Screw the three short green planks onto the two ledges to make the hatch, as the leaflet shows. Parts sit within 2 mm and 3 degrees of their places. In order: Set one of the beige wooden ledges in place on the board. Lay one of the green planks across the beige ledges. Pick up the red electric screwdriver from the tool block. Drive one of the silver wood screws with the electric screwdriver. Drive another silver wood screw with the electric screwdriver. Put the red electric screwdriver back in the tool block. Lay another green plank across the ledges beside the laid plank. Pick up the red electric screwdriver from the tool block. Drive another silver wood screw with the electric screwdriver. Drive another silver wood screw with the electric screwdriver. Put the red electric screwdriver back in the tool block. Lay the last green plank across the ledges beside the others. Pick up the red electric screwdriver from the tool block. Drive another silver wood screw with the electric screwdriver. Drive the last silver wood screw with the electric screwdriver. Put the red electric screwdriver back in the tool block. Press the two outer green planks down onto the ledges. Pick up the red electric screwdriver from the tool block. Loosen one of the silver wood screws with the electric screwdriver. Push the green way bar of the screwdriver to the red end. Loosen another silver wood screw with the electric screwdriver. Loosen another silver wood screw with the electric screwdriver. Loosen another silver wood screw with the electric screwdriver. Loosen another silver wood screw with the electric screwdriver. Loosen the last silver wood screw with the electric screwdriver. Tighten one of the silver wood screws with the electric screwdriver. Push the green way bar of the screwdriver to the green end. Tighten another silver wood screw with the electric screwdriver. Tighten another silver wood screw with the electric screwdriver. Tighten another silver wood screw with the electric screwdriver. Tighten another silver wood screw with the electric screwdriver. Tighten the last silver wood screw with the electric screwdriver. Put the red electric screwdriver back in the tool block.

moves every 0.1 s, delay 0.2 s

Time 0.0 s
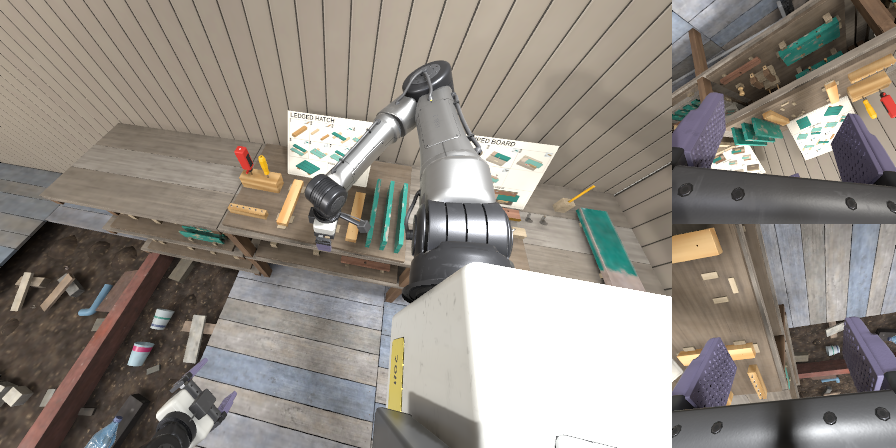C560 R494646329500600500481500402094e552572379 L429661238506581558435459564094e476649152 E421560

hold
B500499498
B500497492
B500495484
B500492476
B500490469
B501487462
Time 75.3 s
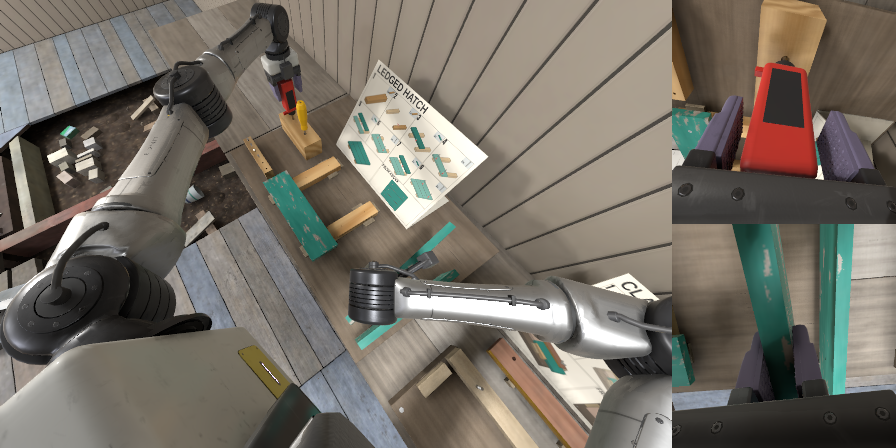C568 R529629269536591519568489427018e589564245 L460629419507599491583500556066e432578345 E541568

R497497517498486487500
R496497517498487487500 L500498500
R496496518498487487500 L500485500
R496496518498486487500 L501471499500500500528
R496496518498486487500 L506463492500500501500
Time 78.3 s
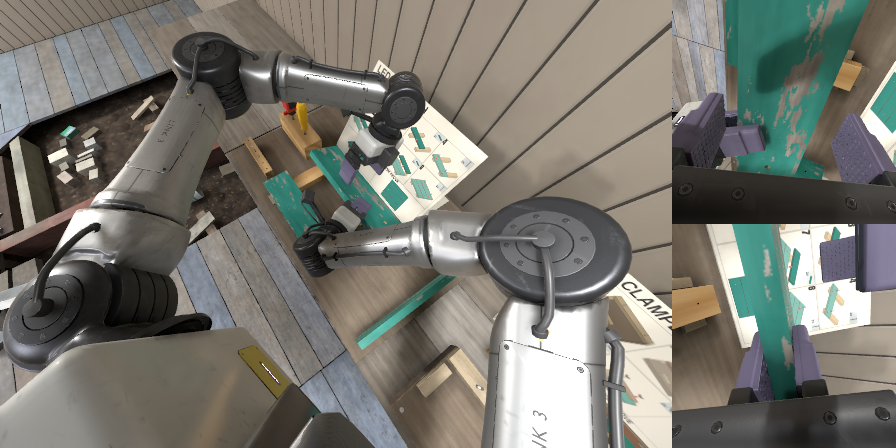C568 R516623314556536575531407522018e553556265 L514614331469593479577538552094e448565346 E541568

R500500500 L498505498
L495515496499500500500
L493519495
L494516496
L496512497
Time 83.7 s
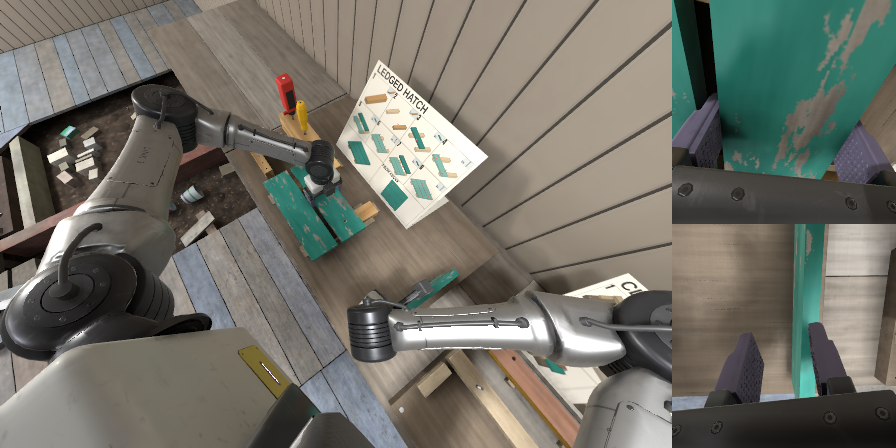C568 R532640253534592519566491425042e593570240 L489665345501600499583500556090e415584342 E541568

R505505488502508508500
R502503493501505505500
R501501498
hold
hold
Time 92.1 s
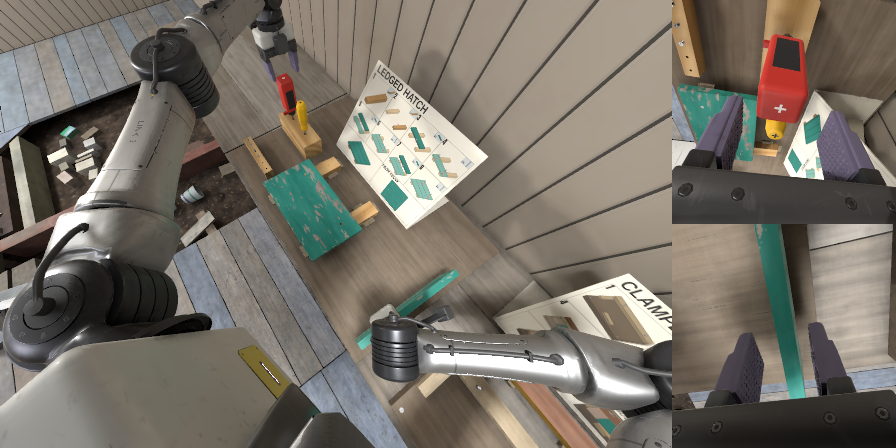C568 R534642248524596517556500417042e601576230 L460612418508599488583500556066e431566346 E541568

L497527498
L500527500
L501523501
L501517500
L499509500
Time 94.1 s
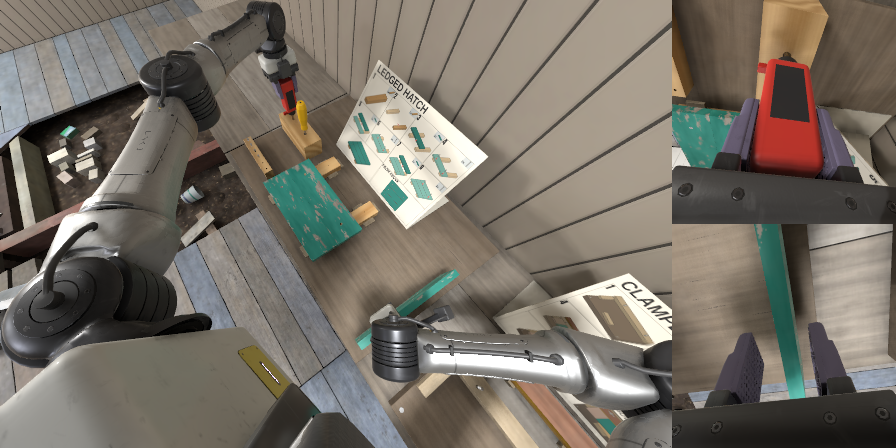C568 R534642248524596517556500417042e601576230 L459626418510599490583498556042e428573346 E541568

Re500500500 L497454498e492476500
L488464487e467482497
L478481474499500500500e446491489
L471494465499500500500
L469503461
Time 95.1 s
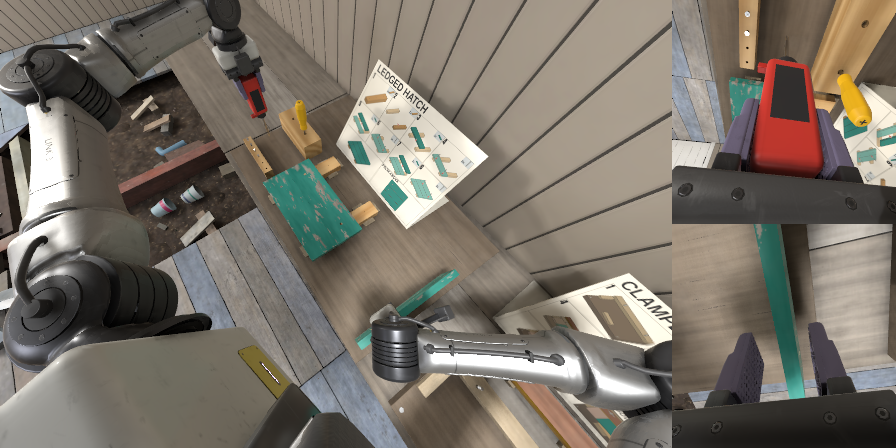C568 R534642248524596517556500417042e601576230 L438610390508599489583499556042e384565331 E541568

L485502481
L492501491
hold
hold
hold
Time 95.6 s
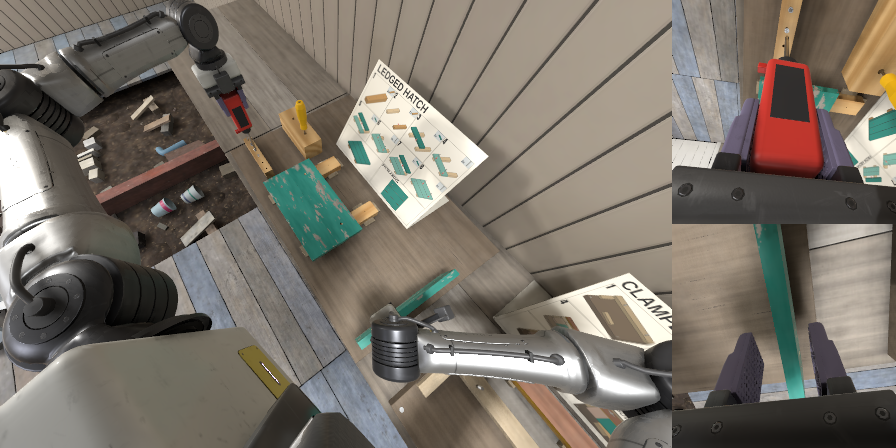C568 R534642248524596517556500417042e601576230 L430612381508599489583500556042e375566323 E541568

L500508500500501500500
L500516500
L500515500
L500509500
L500504501
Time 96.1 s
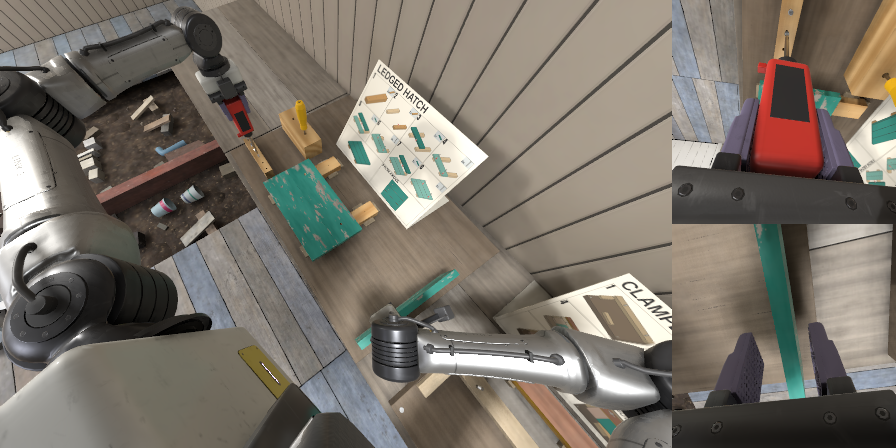C568 R534642248524596517556500417042e601576230 L430617381508599488583500555042e375566324 E541568

hold
hold
hold
hold
hold
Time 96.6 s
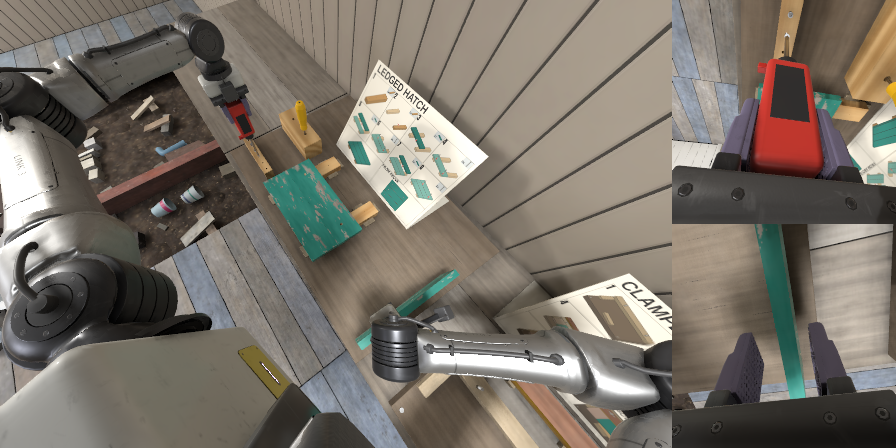C568 R534642248524596517556500417042e601576230 L431618381508599489583500555042e375566324 E541568

hold
L500492499
L500483499
L500475501
L502473499
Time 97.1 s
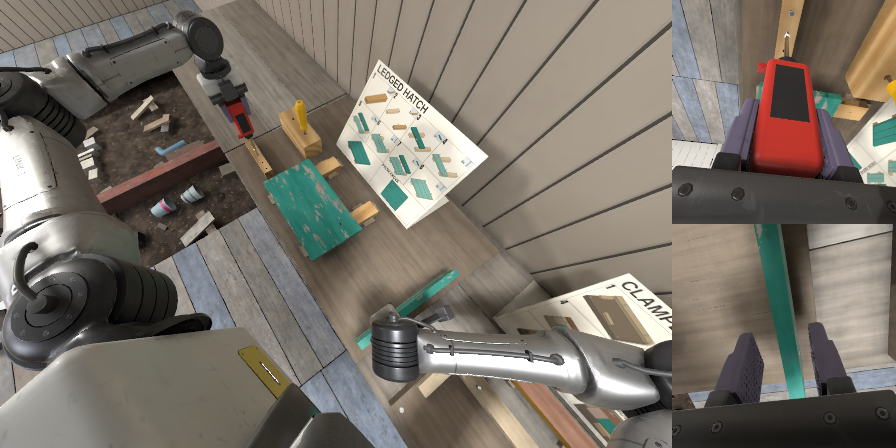C568 R534642248524596517556500417042e601576230 L430614381508599489583500555042e375566323 E541568

L513477489
L525484478
L535491469
L539496465
L541498464
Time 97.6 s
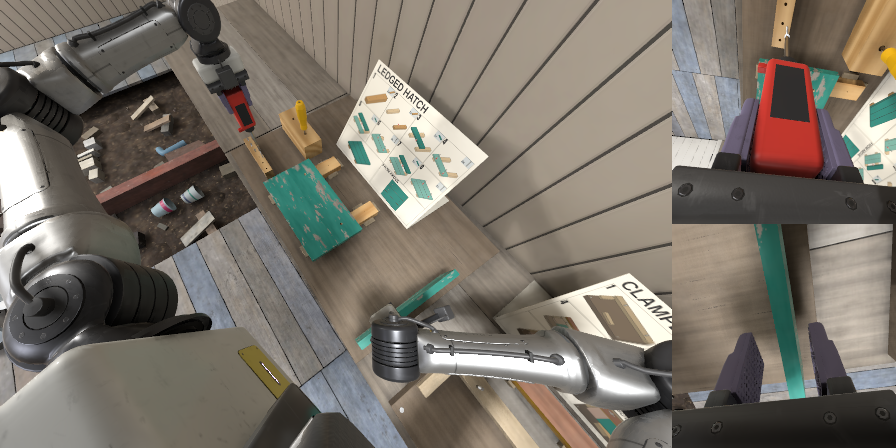C568 R534642248524596517556500417042e601576230 L440605373508599489583500555042e376565324 E541568

Re500501500 L541498464e512496510
L541498463
L541498463
L541499463
L542498463
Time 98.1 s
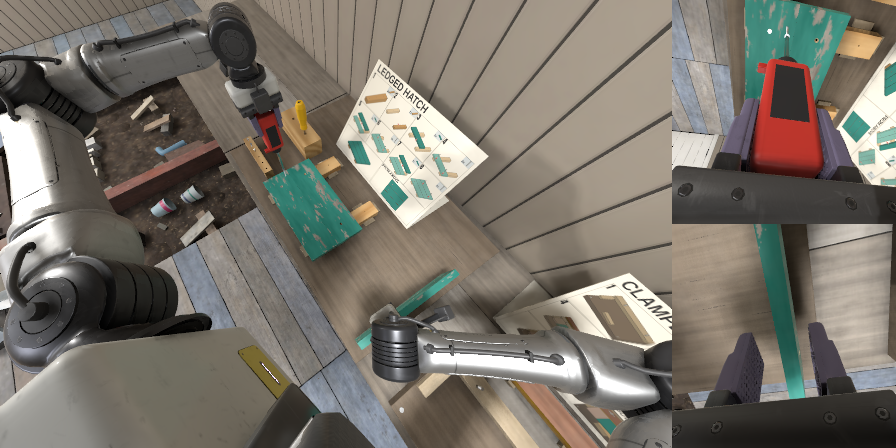C568 R534642248524596517556500417042e601576230 L463604353508599489583500555042e383564329 E541568

L541498464
L541498464e534495517
L541498463e539493517
L541498464
L541499465
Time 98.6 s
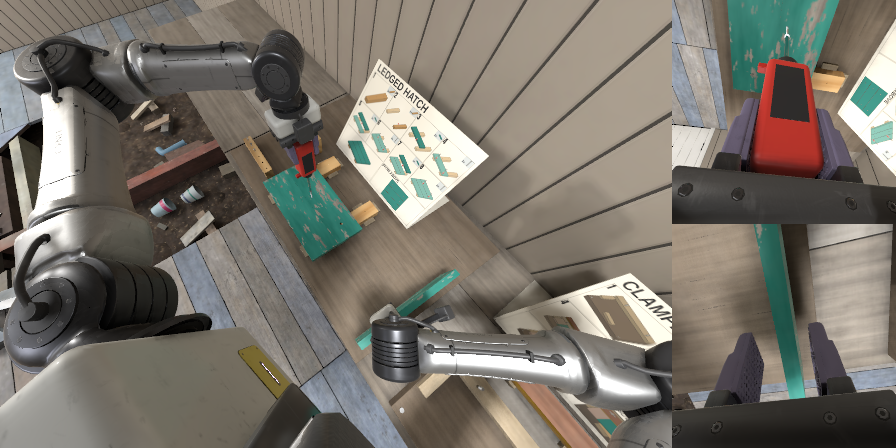C568 R534642248524596517556500417042e601576230 L485603333508599489583500555042e400561339 E541568

L538499467
L530498473
L521498481
L510499491
hold
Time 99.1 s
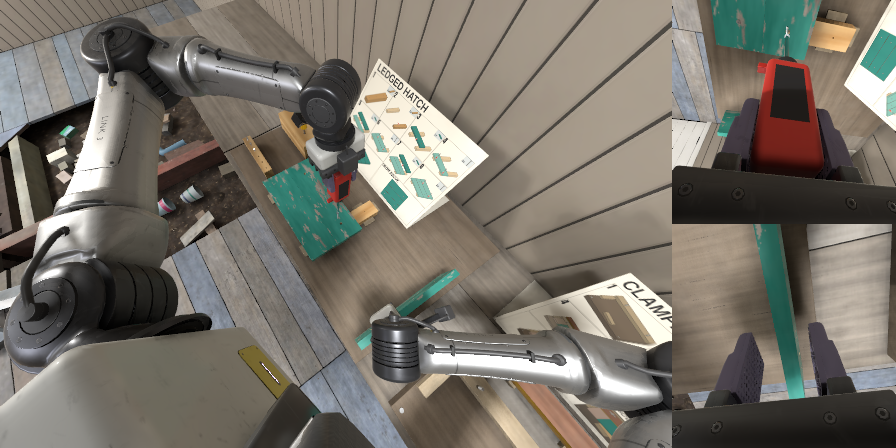C568 R534642248524596517556500417042e601576230 L502602317508599489583500555042e419560344 E541568

hold
hold
hold
L501505501
L501511501
L500514501
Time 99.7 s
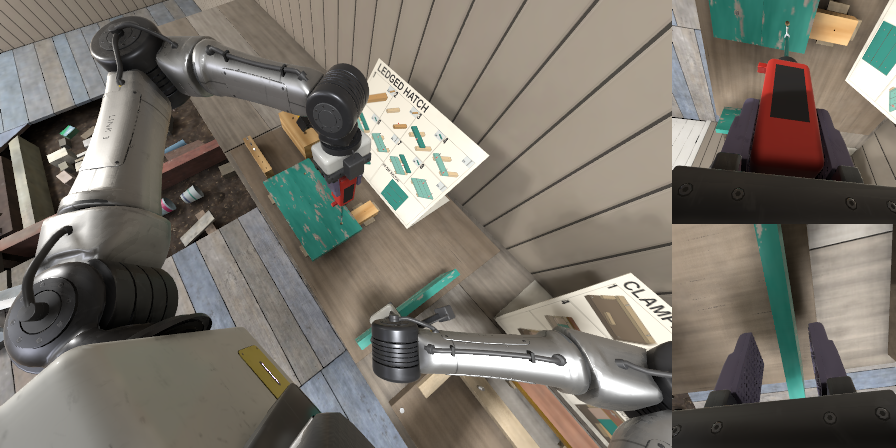C568 R534642248524596517556500417042e601576230 L504603316508599489583500555042e422561345 E541568

L500514500
L500514500
L501513501
L500507501
L499503500500500501500
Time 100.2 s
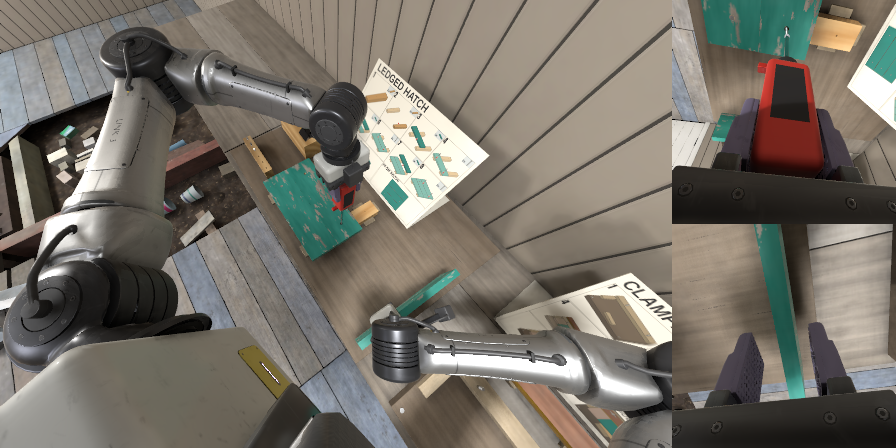C568 R534642248524596517556500417042e601576230 L504611316508599489583500555042e422564345 E541568

hold
L500503499
hold
hold
hold
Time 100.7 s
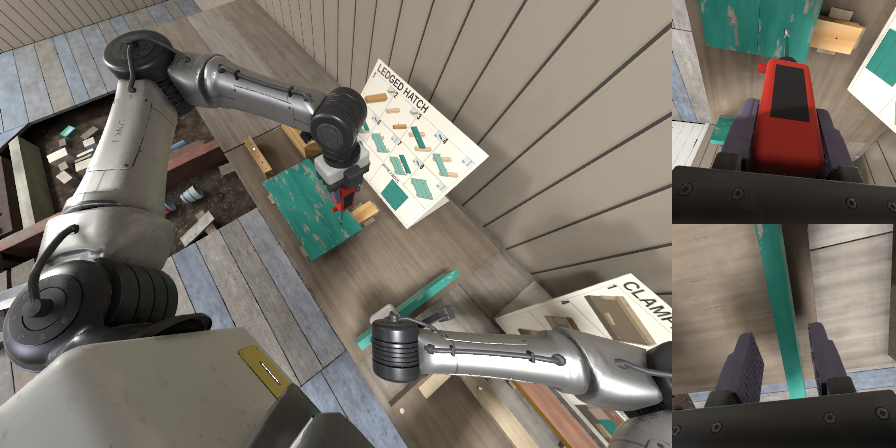C568 R534642248524596517556500417042e601576230 L504611317508599489583500556042e423564345 E541568

L499502500
L498502501
L498502500
L498502499
L498502497
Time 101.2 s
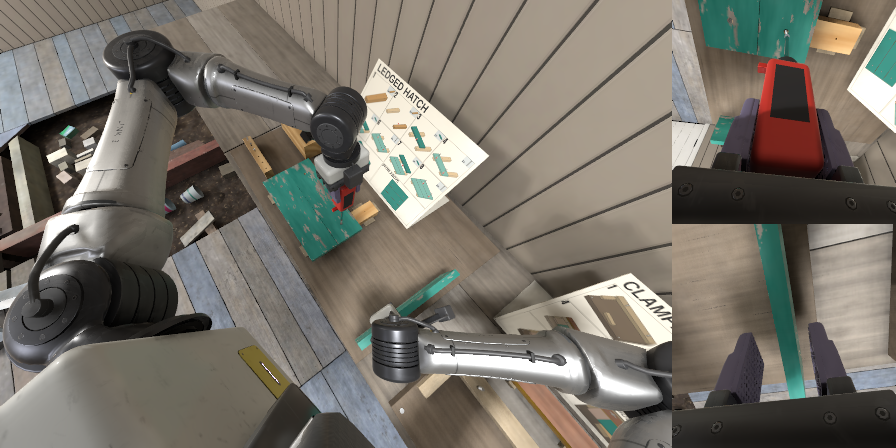C568 R534642248524596517556500417042e601576230 L504611317508599489583500555042e422564345 E541568

L499502497
L501502497
L502502498
L502502499
L502502500
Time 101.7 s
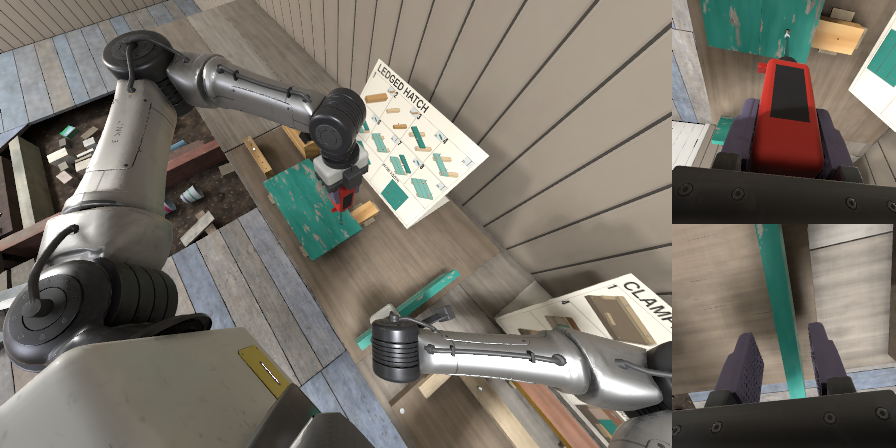C568 R534642248524596517556500417042e601576230 L504611316507599489583500555042e423564345 E541568

L502502501
L501502501
L500502502
L499502502e498497500
L499499502
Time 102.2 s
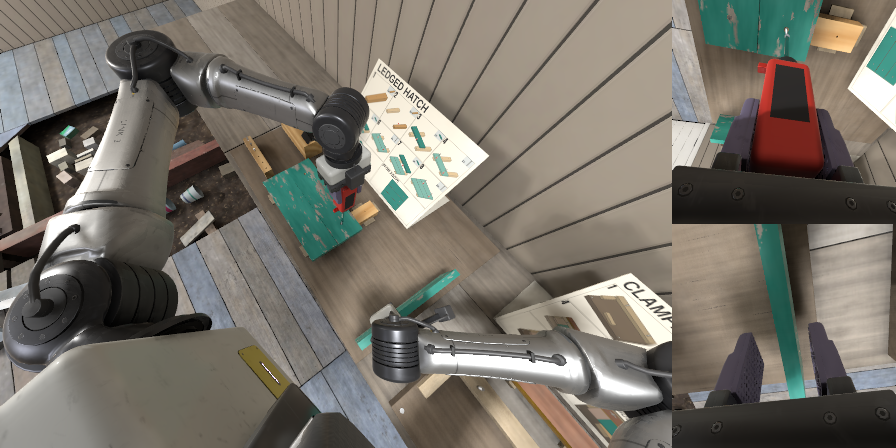C568 R534642248524596517556500417042e601576230 L505611316507599488583500555042e423565345 E541568

L498499502
L498499501
L498500500
L499500499
L500501499
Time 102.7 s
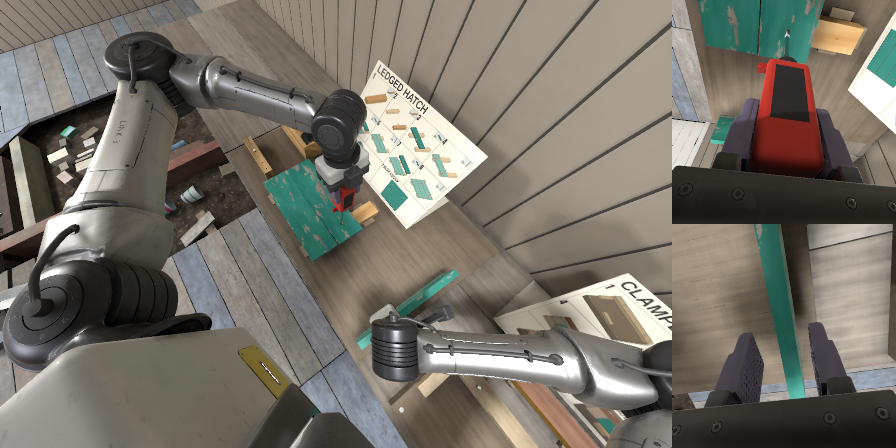C568 R534643248524596517556500417042e601577230 L504613317508599488583500556042e422565345 E541568

L501501499
hold
hold
hold
hold
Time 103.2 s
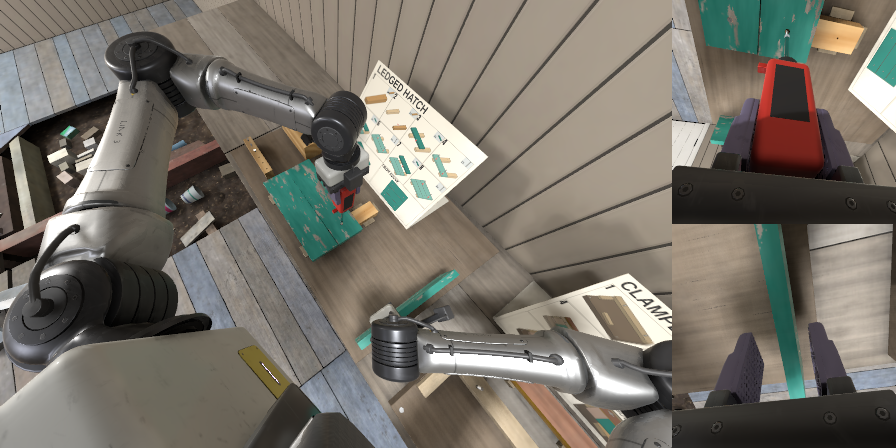C568 R534643248524596517556500417042e601577230 L504613316507599488583500555042e423565345 E541568

hold
L500503500
L500504500
L500506499
L499508499
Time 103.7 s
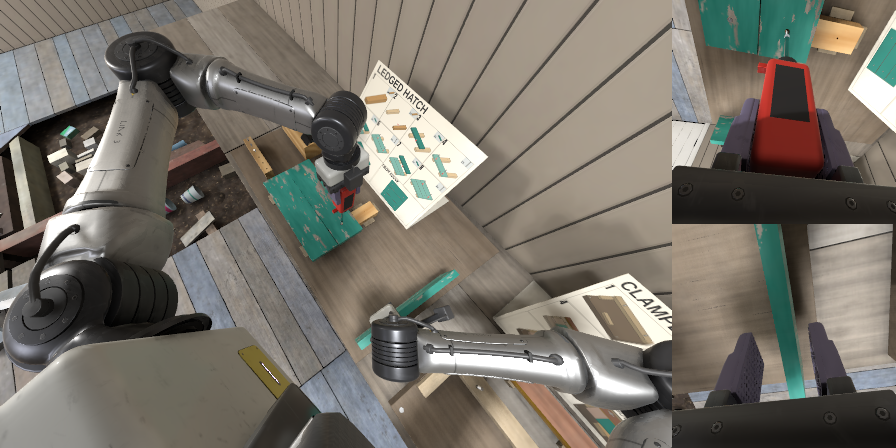C568 R534643248524596517556500417042e601577230 L505613317508599489583500555042e423565345 E541568

L499509499
hold
L499509498
L499510498
hold
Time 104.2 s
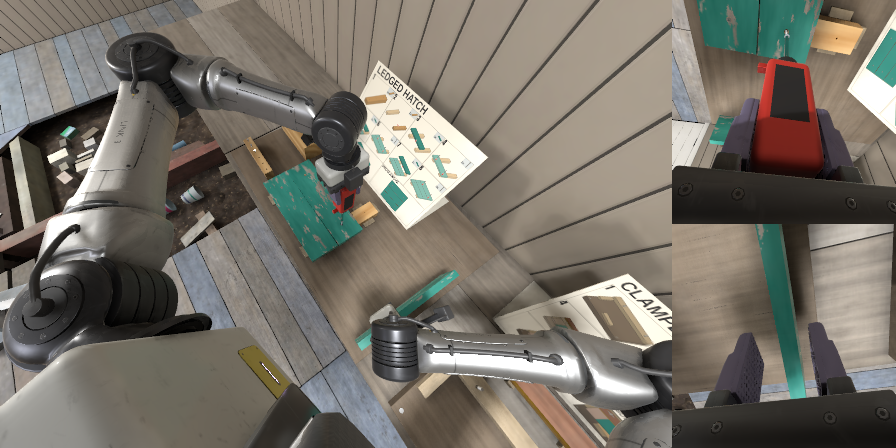C568 R534643248524596517556501417042e601577230 L505613317508599488583500556042e423565345 E541568

L499510499
hold
L499510499
hold
L499510499
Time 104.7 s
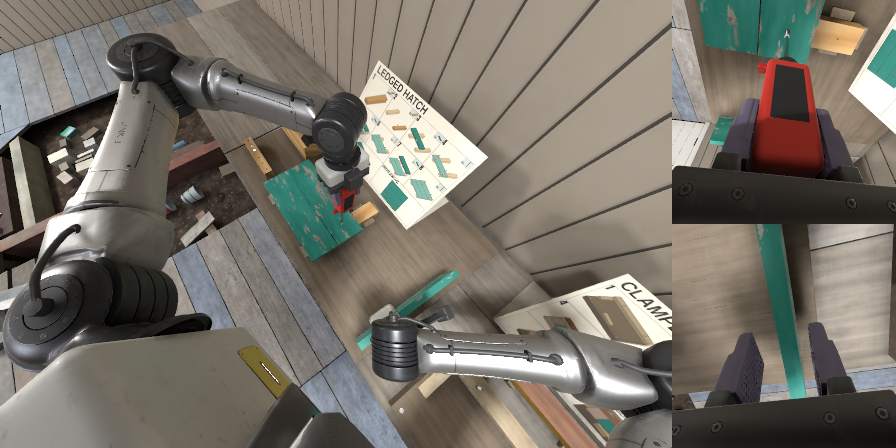C568 R534643248524596517556500417042e601577230 L505614317507599488583501556042e423566345 E541568

hold
L500510499
L500510498
L499511498
hold
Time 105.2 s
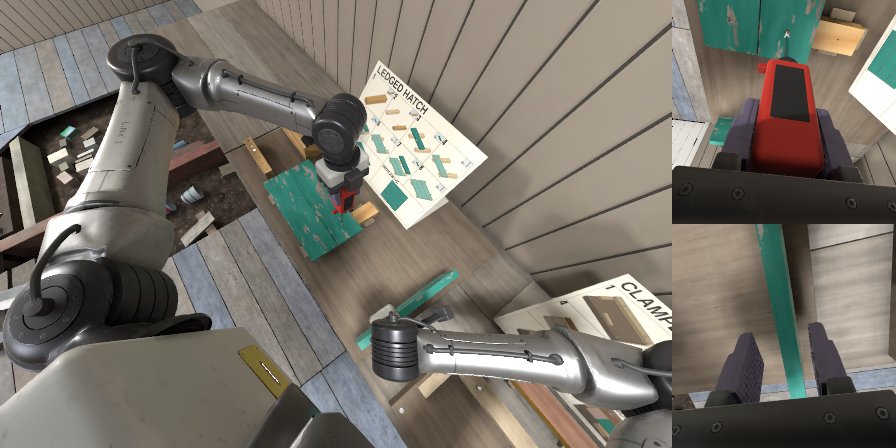C568 R534643248524596517556501417042e601577230 L505614317507599488583501556042e423566345 E541568

L499511499
hold
hold
L499511498
hold
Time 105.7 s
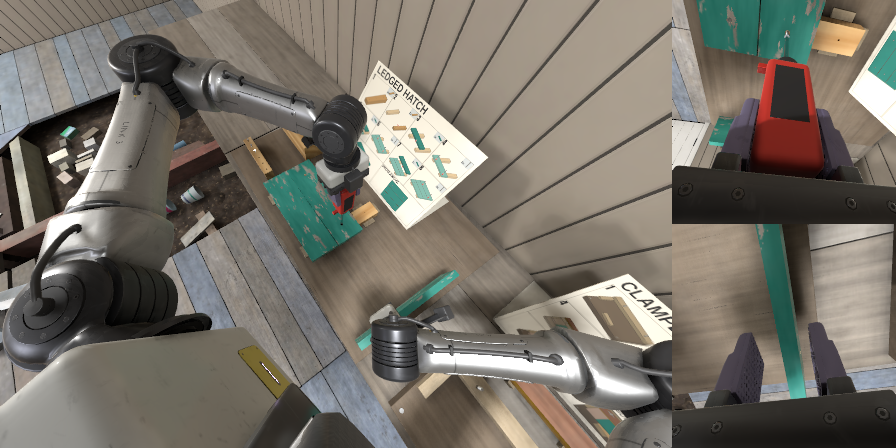C568 R534643248524596517556501417042e601577230 L505615317507599488583501556042e423566345 E541568

L499511499
L500511499
L500512499
hold
L499512498
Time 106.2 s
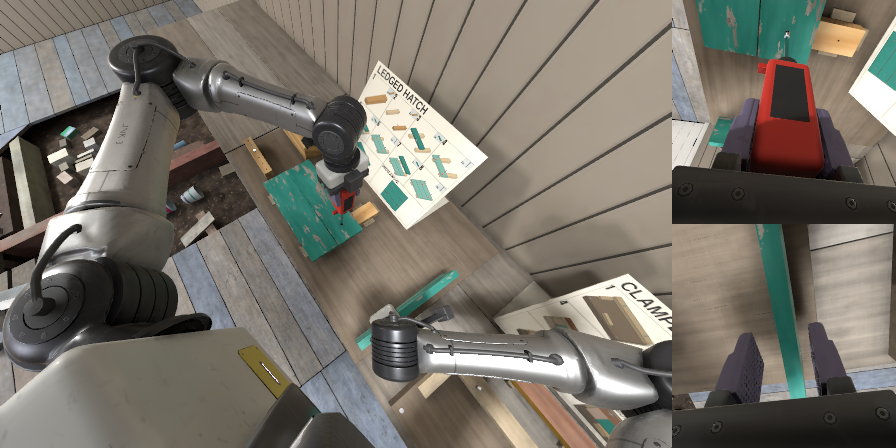C568 R534643248524596517556501417042e601577230 L505615317507599488583501556042e423566345 E541568

hold
hold
hold
hold
hold
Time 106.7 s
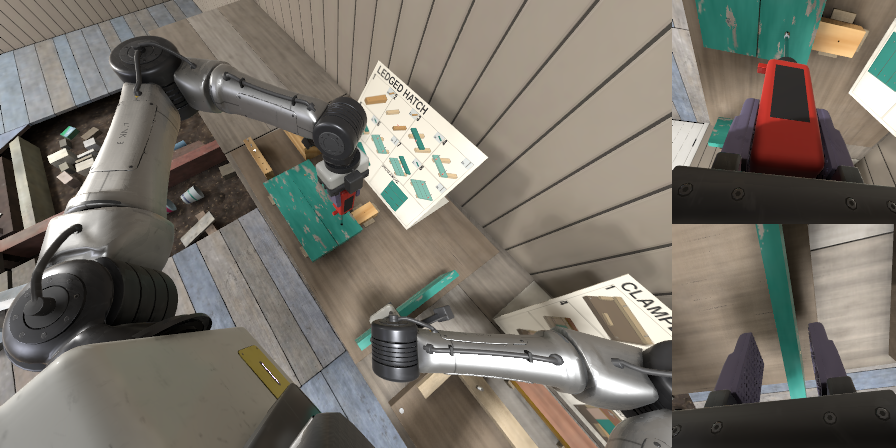C568 R534643248524596517556501417042e601577230 L505615317507599488583501556042e423566345 E541568

hold
hold
hold
hold
hold
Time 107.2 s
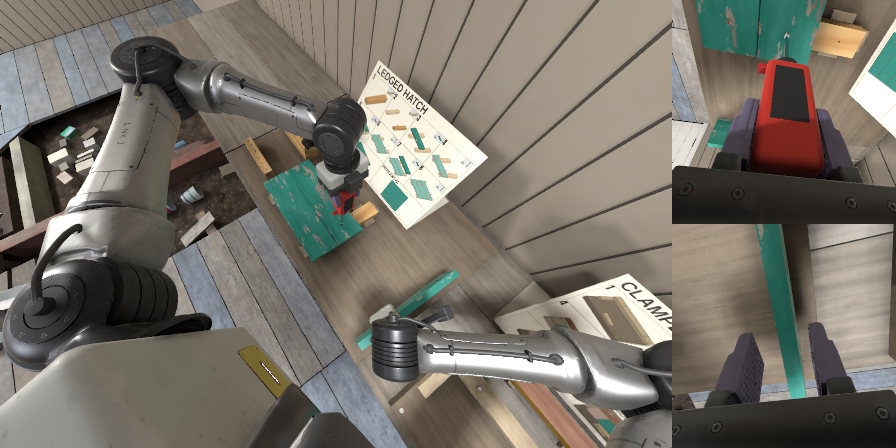C568 R534643248524596517556501417042e601577230 L505616316507599488583501556042e423567345 E541568

hold
hold
L500509498
L500510498
L500510498
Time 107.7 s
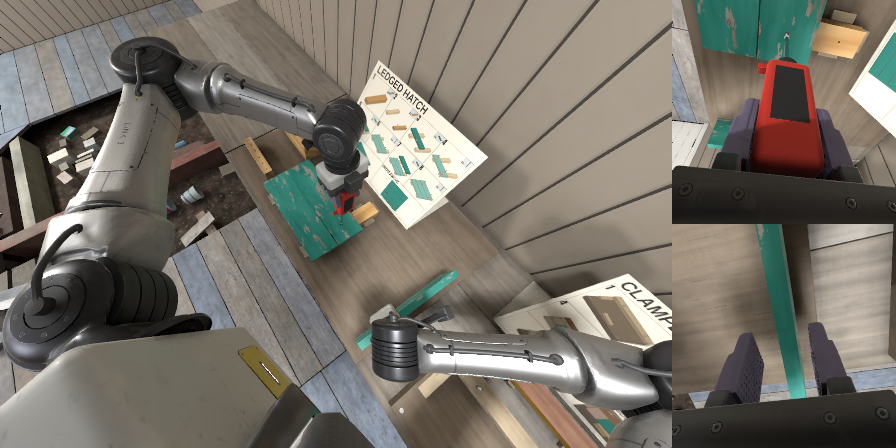C568 R534643248524596517556500417042e601577230 L505616316507599488583501556042e423567345 E541568

L500511498
hold
L500511498
hold
L499511498
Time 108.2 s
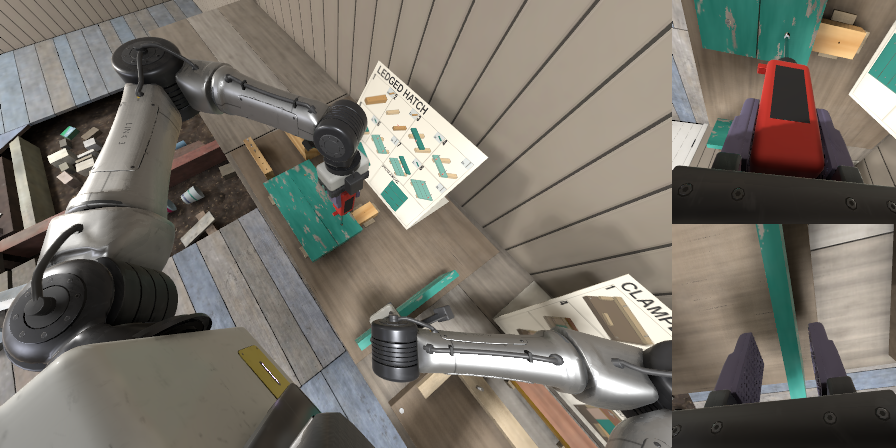C568 R534643248524596517556501417042e601577230 L505616316507599489582501557042e423567345 E541568

L499512498
hold
L500512498
L500512498
L500513498
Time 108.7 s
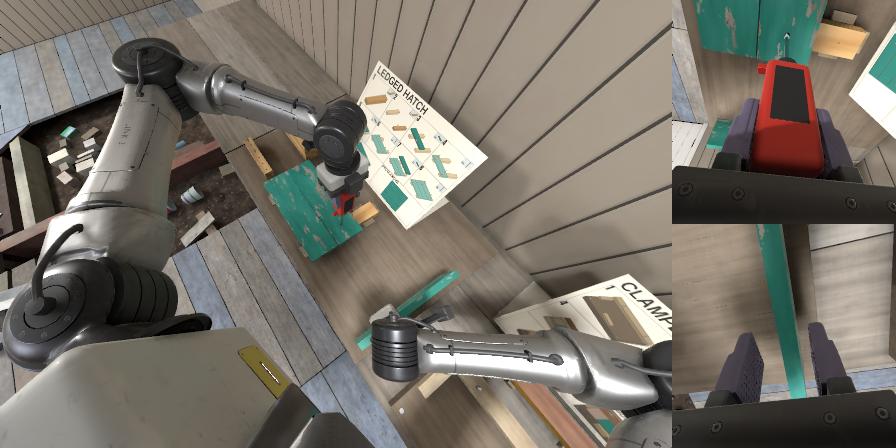C568 R534643248524596517556501417042e601577230 L505617316507599488582501557042e423567345 E541568

hold
hold
L499513497
L499513497
L499513498
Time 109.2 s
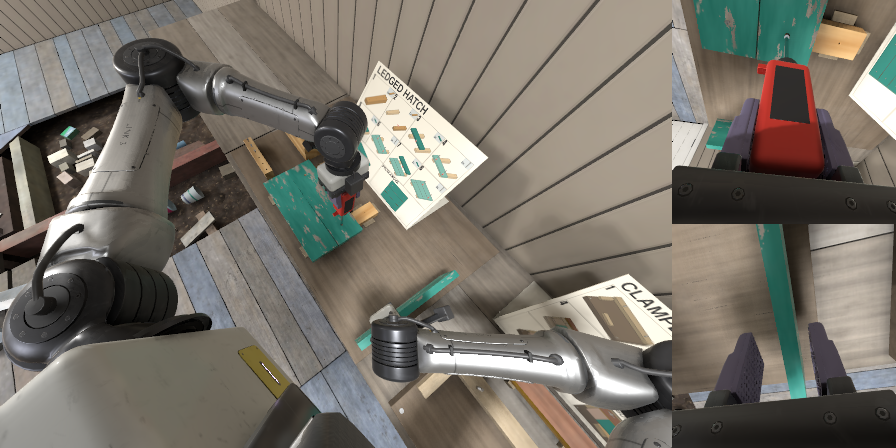C568 R534643248524596517556501417042e601577230 L505617316507599488582501557042e423567345 E541568

L500513498
L500514498
hold
L499514497
L499514497501502499500
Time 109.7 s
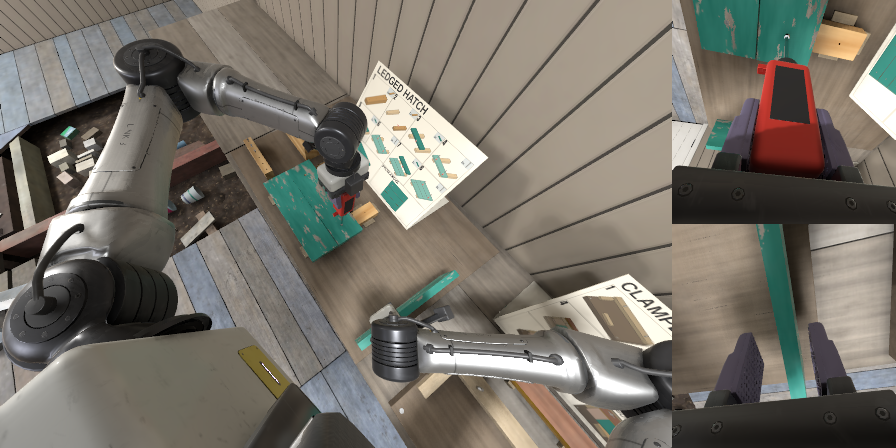C568 R534643248524596517556501417042e601577230 L505618316507599488582501557042e424568345 E541568

hold
L499514498
L500515498
hold
hold
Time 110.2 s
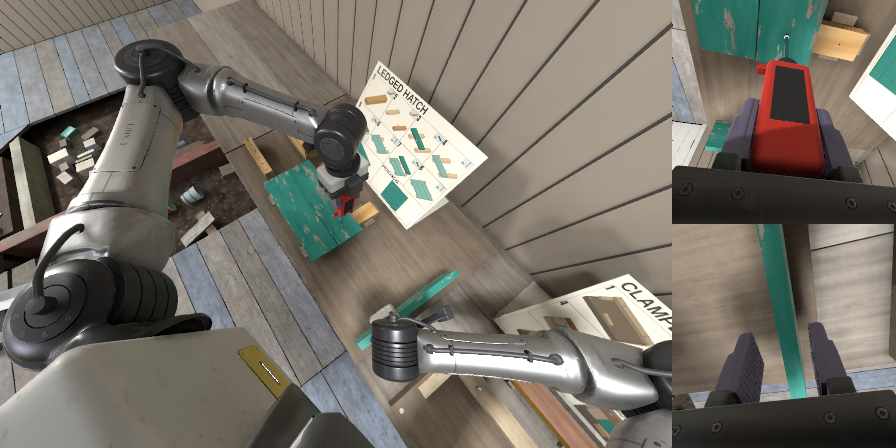C568 R534643248524596517556501417042e601577230 L505618316507599489582501557042e423568345 E541568

L499515498
hold
hold
hold
hold
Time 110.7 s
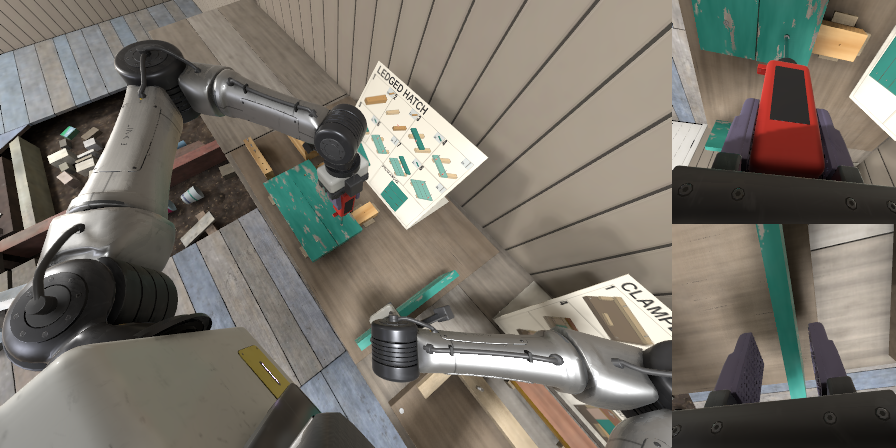C568 R534643248524596517556501417042e601577230 L505618316507599488582501557042e423568345 E541568

hold
hold
hold
L500514497
hold
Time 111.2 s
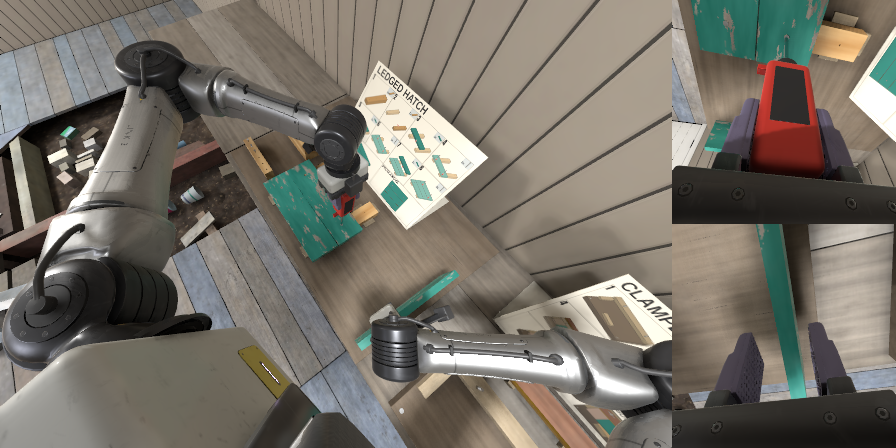C568 R534643248524596517556501417042e601577230 L505619316507599488582501557042e423568345 E541568

hold
L499513498
L499513498
hold
hold
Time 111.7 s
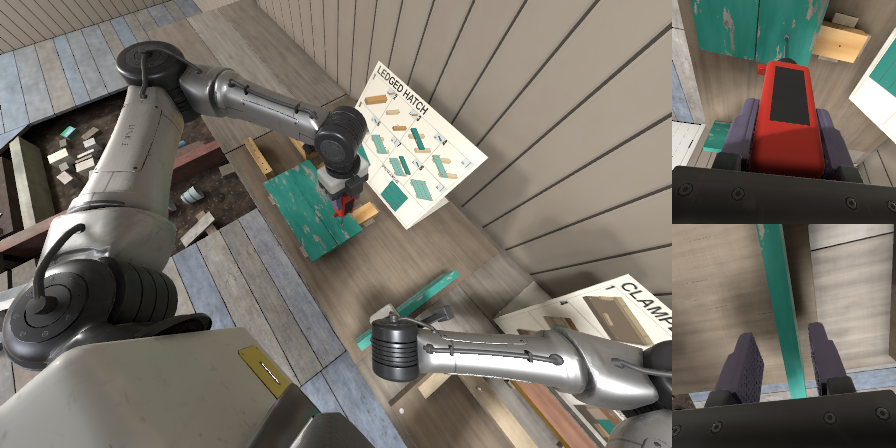C568 R534643248524596517556501417042e601577230 L505619316507599489582501558042e423568345 E541568

hold
hold
L499499498
L496485501
L486478512
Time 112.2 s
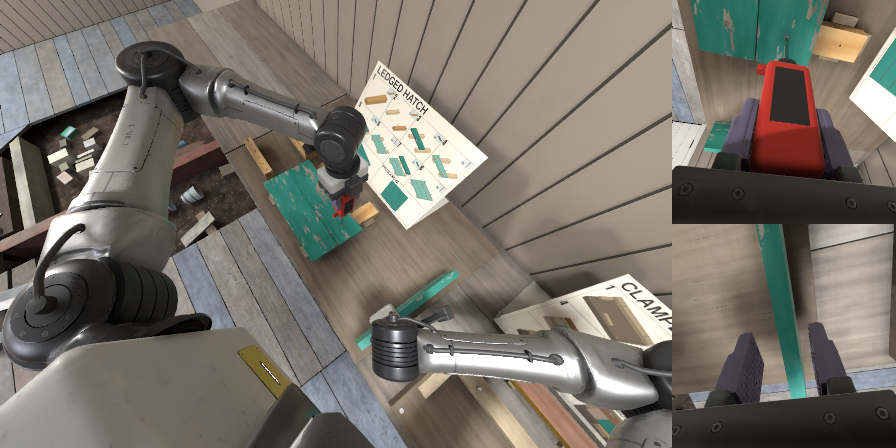C568 R534643248524596517556501417042e601577230 L505619316507599489582501557042e423568345 E541568

L474479526
L466488533e457494490
L463496535e456497488
L462500535e458500485
L461501536e461500484
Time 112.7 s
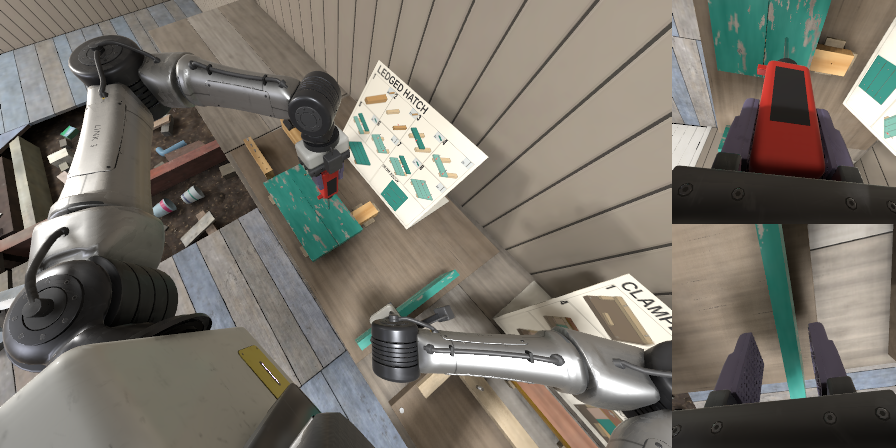C568 R534642248524596517556501417042e601577230 L493611327508599489583500555042e410565342 E541568

L462500536
L462499536
L462500536
L462501536
L462500536
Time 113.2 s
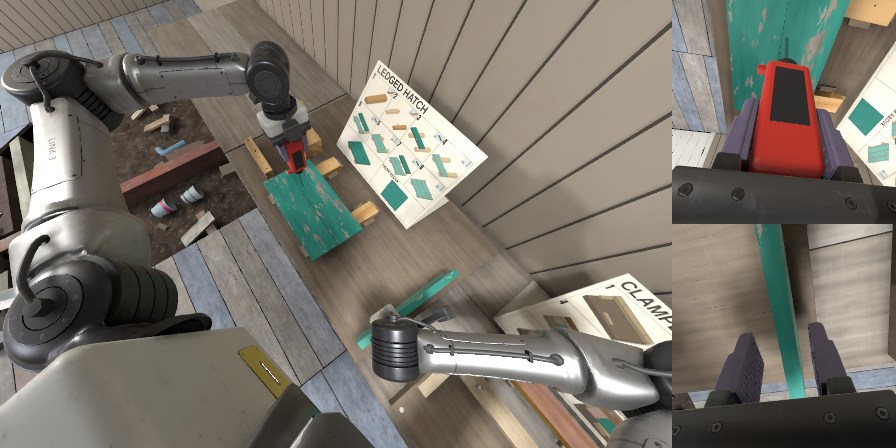C568 R534642248524596517556500417042e601577230 L471612347508599489583500555042e390565334 E541568

L462500536
L462500536
L462500536
L462500536
L462500536
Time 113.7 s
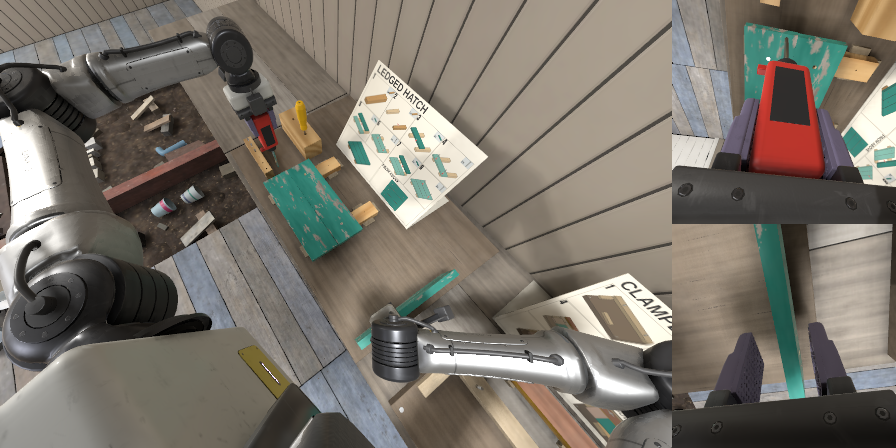C568 R534643248524596517556500417042e601577230 L448612368508599489583500555042e378566326 E541568

L464500534
L467499532
L473499526
L482500518
L492500510
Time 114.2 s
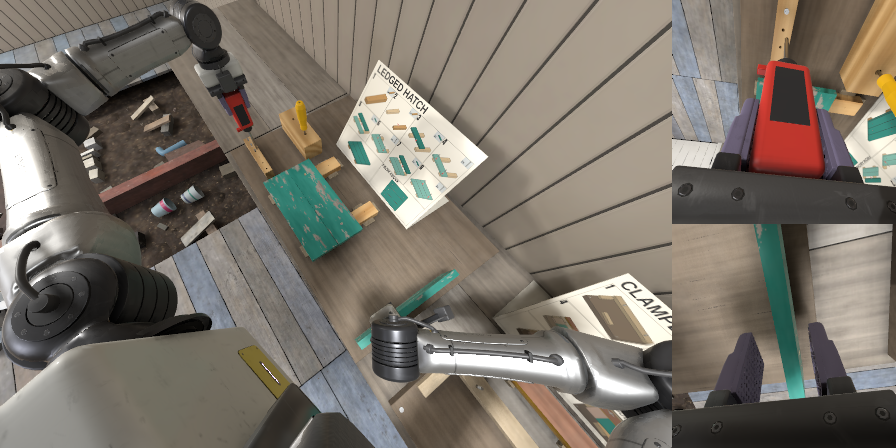C568 R534643248524596517556500417042e601577230 L428612385508599489583500556042e376566325 E541568

hold
hold
L500499500
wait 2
L500508500
L500516500
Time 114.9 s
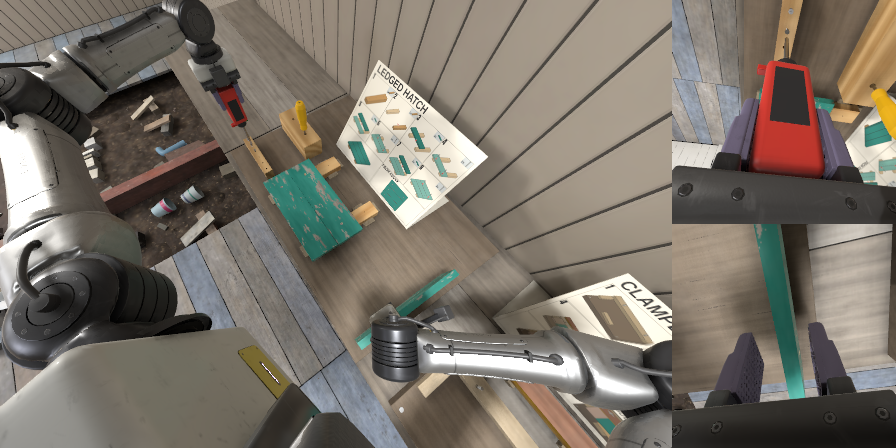C568 R534643248524596517556500417042e601577230 L426612388507599489583500555042e377566325 E541568

L500516500
L500510501
L500504501
hold
hold
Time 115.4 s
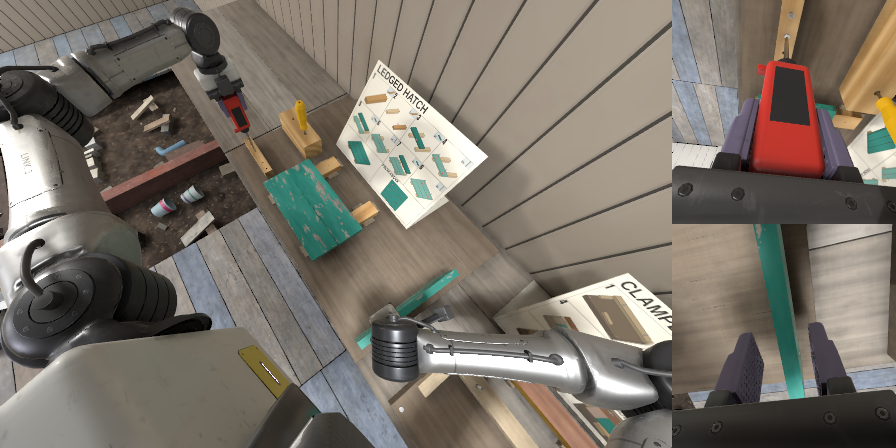C568 R534643248524596517556500417042e601577230 L426619388507599489583500556042e377567325 E541568

hold
L499492500
L500482500
L500475500
L502473500
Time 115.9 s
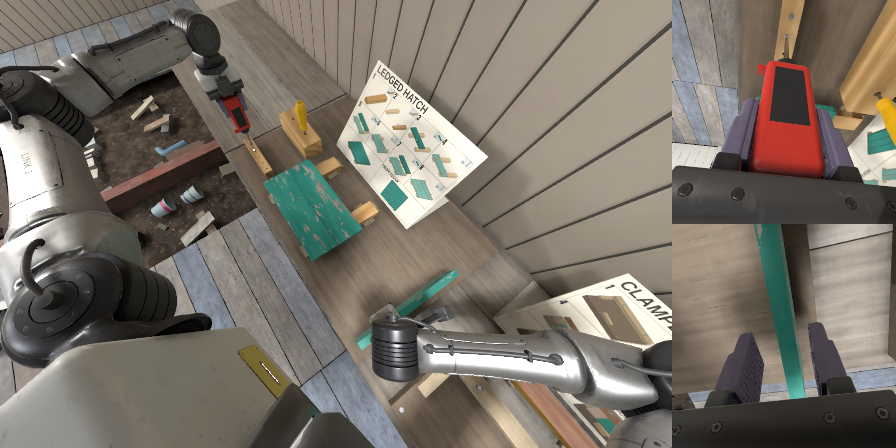C568 R534643248524596517556500417042e601577230 L426617388507599489583500556042e377567325 E541568

L513477494
L526483486
Re501500500 L535490480e506495505
L540496478
L543497477
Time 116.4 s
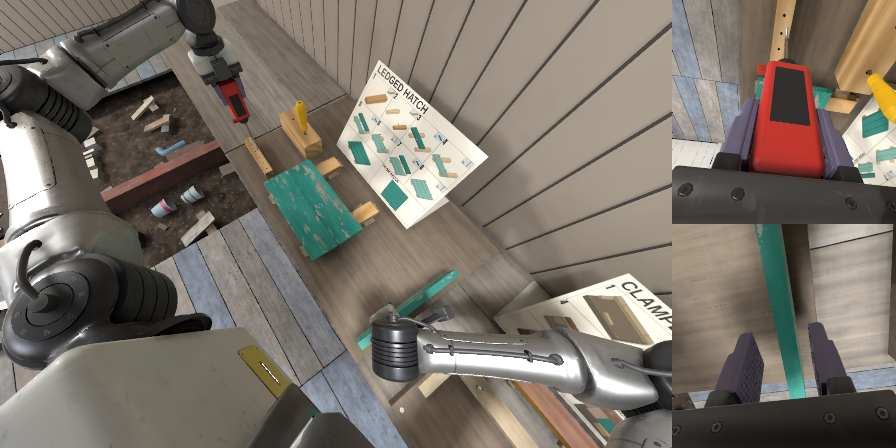C568 R534643248524596517556500417042e601577230 L434606383507599489583500555042e378565326 E541568

L543498476
L543498476
L542498477
L541498478e521496512
L538497480e520495511
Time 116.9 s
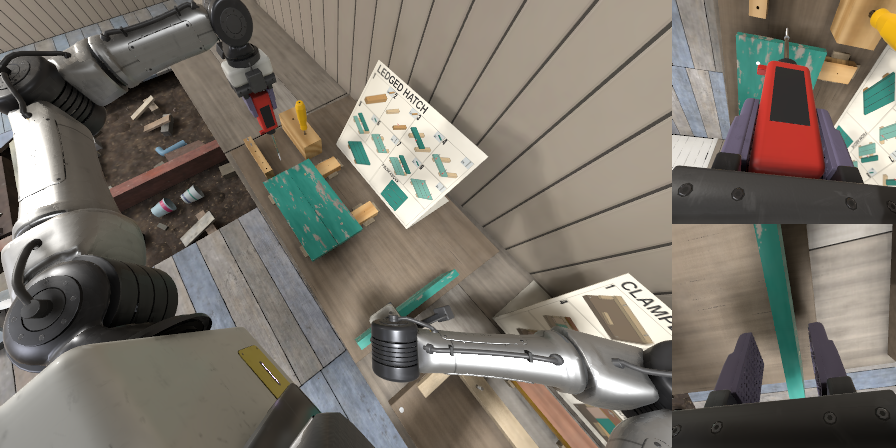C568 R534643248524596517556500417042e601577230 L457605371507599489583500556042e387565332 E541568

L529498484
L520498489
L510499494
hold
hold
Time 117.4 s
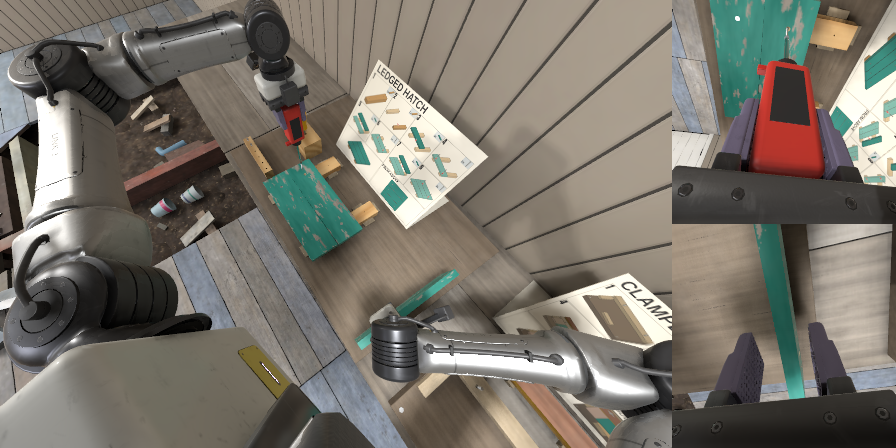C568 R534642248524596517556500417042e601577230 L473604362507599489583500555042e394563336 E541568

hold
hold
L499505501
L499511501
L499514500
L499514500
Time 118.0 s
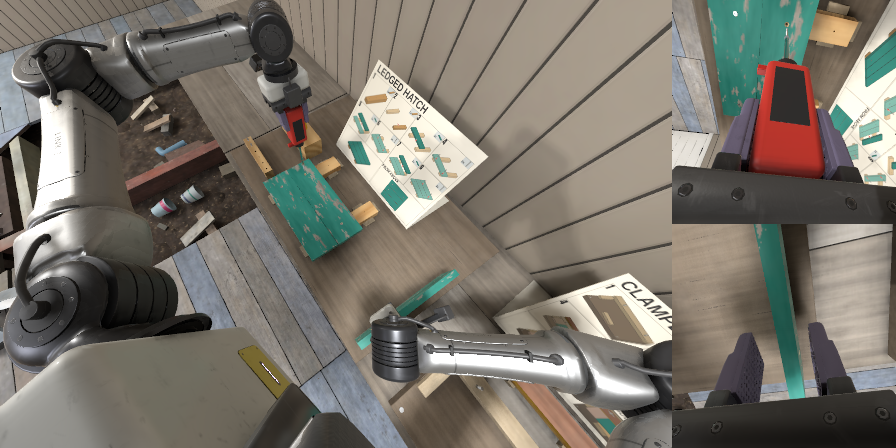C568 R534642248524596517556500417042e601577230 L473606362507599489583500556042e394564336 E541568

L499514500
L500512500
L500507500
hold
hold
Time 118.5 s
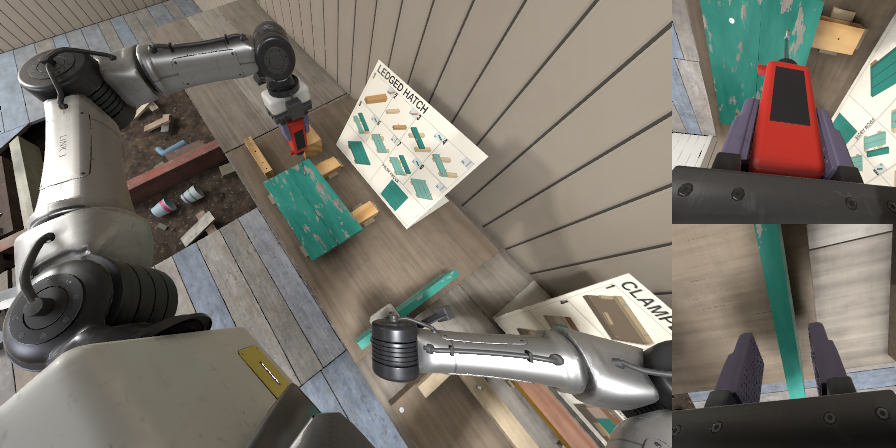C568 R534642248524596517556500417042e601577230 L473613362507599489583500556042e394566336 E541568

hold
hold
hold
hold
L500501500
